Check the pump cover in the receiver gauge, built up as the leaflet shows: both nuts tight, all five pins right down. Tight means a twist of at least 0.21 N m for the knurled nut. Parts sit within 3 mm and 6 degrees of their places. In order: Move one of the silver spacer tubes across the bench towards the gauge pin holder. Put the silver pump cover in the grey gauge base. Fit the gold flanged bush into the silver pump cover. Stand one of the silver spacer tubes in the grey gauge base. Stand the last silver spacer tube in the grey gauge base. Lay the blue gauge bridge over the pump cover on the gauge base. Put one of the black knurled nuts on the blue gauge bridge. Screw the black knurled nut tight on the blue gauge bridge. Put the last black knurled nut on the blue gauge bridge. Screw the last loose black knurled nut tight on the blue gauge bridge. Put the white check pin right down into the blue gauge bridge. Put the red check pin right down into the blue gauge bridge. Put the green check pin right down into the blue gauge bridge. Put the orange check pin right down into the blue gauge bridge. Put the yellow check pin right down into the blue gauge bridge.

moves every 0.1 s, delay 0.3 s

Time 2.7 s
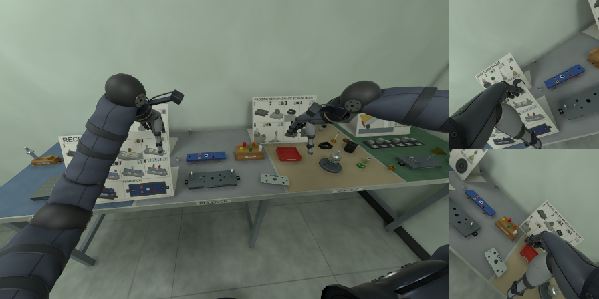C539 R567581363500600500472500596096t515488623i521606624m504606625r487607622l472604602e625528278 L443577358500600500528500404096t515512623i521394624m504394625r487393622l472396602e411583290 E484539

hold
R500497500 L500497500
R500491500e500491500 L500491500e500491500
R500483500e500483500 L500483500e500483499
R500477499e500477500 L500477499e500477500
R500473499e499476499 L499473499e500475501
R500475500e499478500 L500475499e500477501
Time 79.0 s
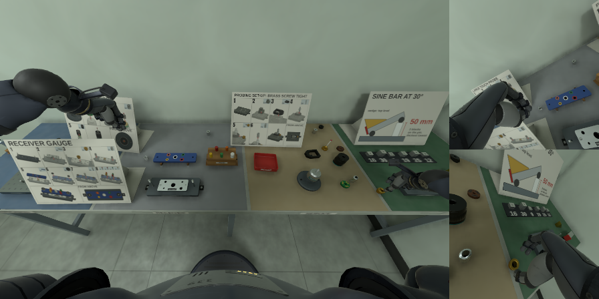C550 R682655329500600500576500565039t515521624i523575625m506575625r490540565l479539559e637563250 L409588349500600500518500402000t515455623i524450625m506449625r490457556l478458551e364549260 E500550

R501518498499501499500
R501520498
R501516500500500500500
R501513500
R500511500
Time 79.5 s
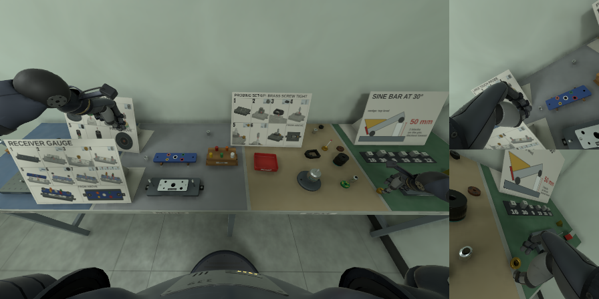C550 R683659328500600500576500565043t515518625i523576626m506576625r490540566l479539560e637565252 L409588349500600500518500402000t515455623i524450625m506449625r490457556l478458551e365549260 E500550

hold
R500502499
hold
Rt500505500i500494500m500496500
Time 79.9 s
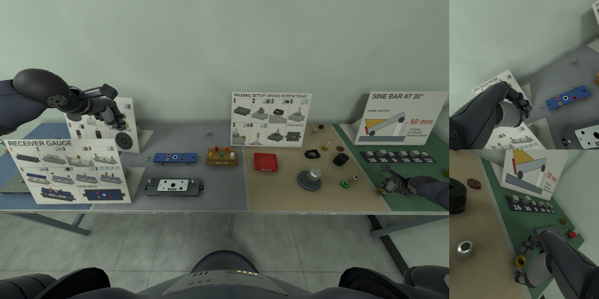C550 R683665328500600500576500565043t515518625i523576626m506576625r490540566l479539560e636569255 L409588348500600500518500402000t515455623i524450625m506449625r490457556l478458551e364549260 E500550

Rt500506500i500493500m500495500
Rt500506500i500493500m500495500
Rt500506500i500493500m500495500
Rt500505500i500493500m500495500
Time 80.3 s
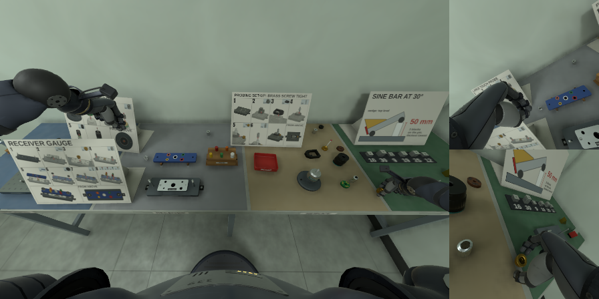C550 R683665328500600500576500565038t515520625i523573626m506574625r490540566l479539560e635569255 L409588348500600500518500402000t515455623i524450625m506449625r490457556l478458551e364549260 E500550

Rt500505499i500493499m500495500
Rt500501499i500497499m500495500
Rm500495500
Rm500495500
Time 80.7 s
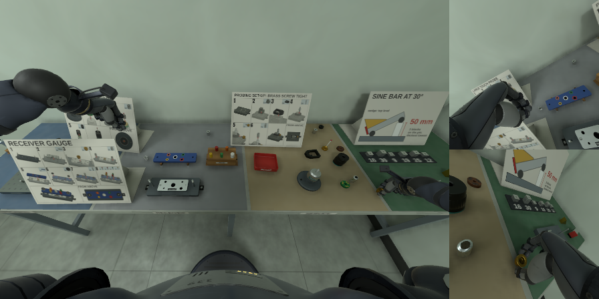C550 R683665328500600500576500565025t515526625i523565626m506568625r490540566l479539560e635569255 L409588348500600500518500402000t515455623i524450625m506449625r490457556l478458551e364549260 E500550

Rt500501500m500495500
Rm500499500
Rt500509498i500496499m500497498r500500499l500500499
Rt501516496i499493498m500495497r500500497l500500497
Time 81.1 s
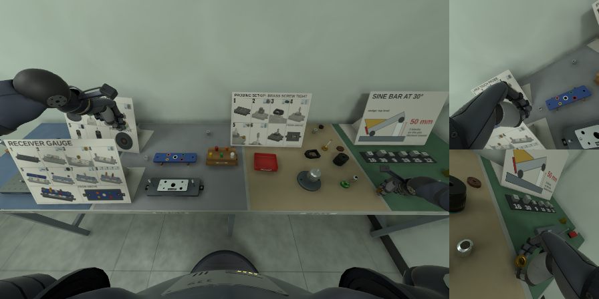C550 R683665328500600500576500565023t515525624i524564626m506562626r490540566l479539560e635569255 L409588348500600500518500402000t515455623i524450625m506449625r490457556l478458551e364549260 E500550

R500497500t501515496l501500497
R500483500i499492498m499493498r500500497
R501467500r500500497l501501497
R500453501500498500500t501514497m499493497
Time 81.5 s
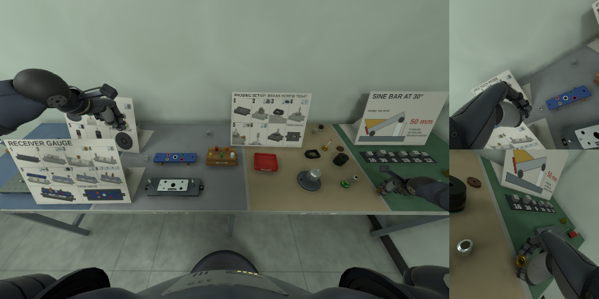C550 R683665328500600500576500565021t515527624i524563625m507562625r490540564l479539558e635569255 L409588348500600500518500402000t515455623i524450625m506449625r490457556l478458551e364549260 E500550

R498447501500495500500m500493497r500500497l500500498
R496445502500492500500t501516496i498492498r500500497l500500498
R493446502500491500500t502518495i498491497m500492497l500500498
R487446504500490501500t502519495i498490497r500501497l500501498
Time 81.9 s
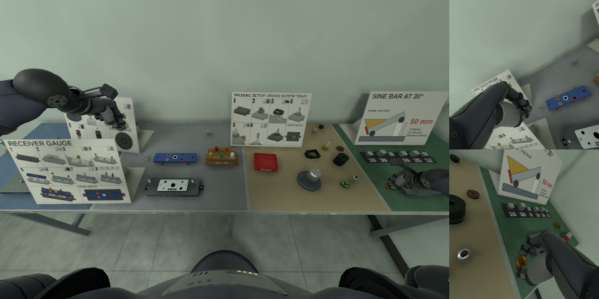C550 R683650329500600500575500566020t515527624i524563626m506561625r490540561l479540555e637562250 L409588348500600500518500402000t515455623i524450625m506449625r490457556l478458551e364549260 E500550

R482447505500490501500
R476450507500489500500m500492496l500501499
R472453509500489500500r500501499l500501499
R468457511500489501500e501498493
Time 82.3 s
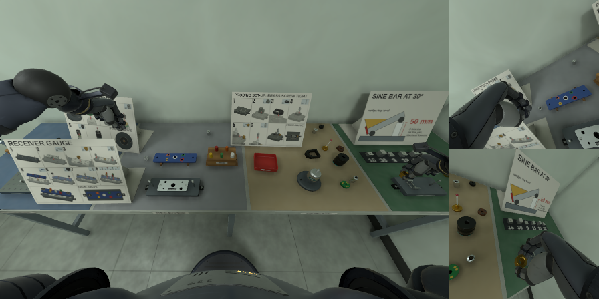C550 R677624330500600500564500577020t515527624i524563626m506561625r490541557l479540552e639551238 L409588348500600500518500402000t515455623i524450625m506449625r490457556l478458551e364549260 E500550

R465461512500489501500
R460466514500489500500r499501499
R456470515499489500500
R453475516499490501500
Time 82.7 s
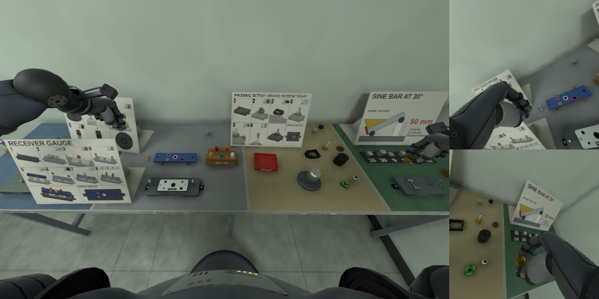C550 R666607334500600500552500585020t515527624i524563626m506561625r490542557l478541551e639549234 L409588349500600500518500402000t515455623i524450625m506449625r490457556l478458551e365549260 E500550

R451480516500491501500
R449485516500491500500
R448487516500491500500
R447490516500491500500
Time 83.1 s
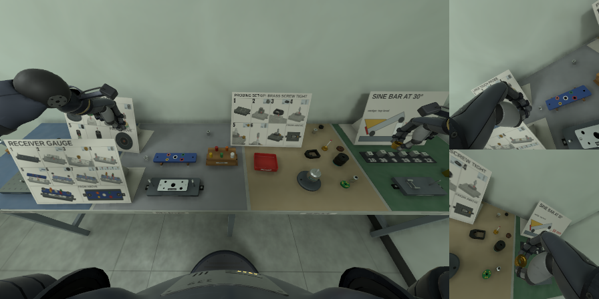C550 R647595340500600500539500592020t515527624i524563626m506561625r490542556l478541551e639550236 L409588349500600500518500402000t515455623i524450625m506449625r490457556l478458551e364549260 E500550

R446492517500492501500
R447495517500492501500
R448498517500492500500
R449500517500492500500e493507534
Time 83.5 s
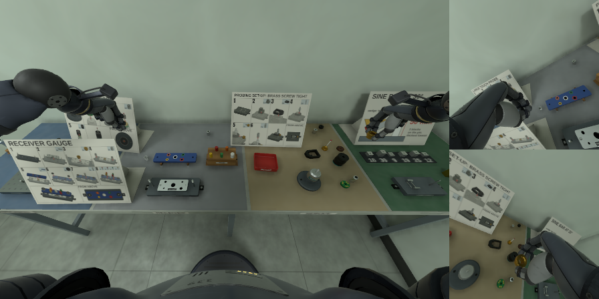C550 R622590348501600500525500597020t515527624i524563626m506561625r490542556l478541551e638554247 L409588349500600500518500402000t515455623i524450625m506449625r490457556l478458551e364549260 E500550

R448501518500493501500
R447500518500493500500
R447500516500492500500
R452499514500493500500
